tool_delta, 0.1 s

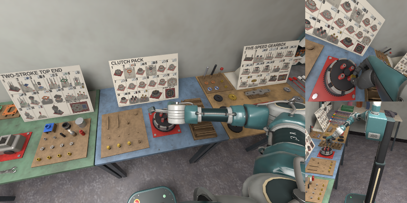R 90 621 367, -1 100 1, 15 0 99, 2, tips 15 34 125, 16 56 126, 6 45 65, -10 42 58, -21 41 53. Base. Head -11 53. Camera 1528, 0 80 60, 100 0 0

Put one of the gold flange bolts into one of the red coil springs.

R500499501499499554498t502509498i502491498m500500500r500500500l500499501 B500500500
